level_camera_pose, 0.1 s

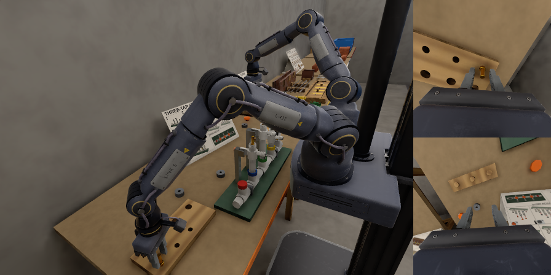R 240 386 1264, 1 100 0, -73 0 -68, 44. L -187 576 405, 0 100 0, -32 0 -95, 34. Base. Camera 628, -4 45 89, 100 9 0
R560597566501600500427500432044 L453644351500600500468500405034 B500500500

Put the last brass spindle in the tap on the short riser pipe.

R560597566500600500427500432044
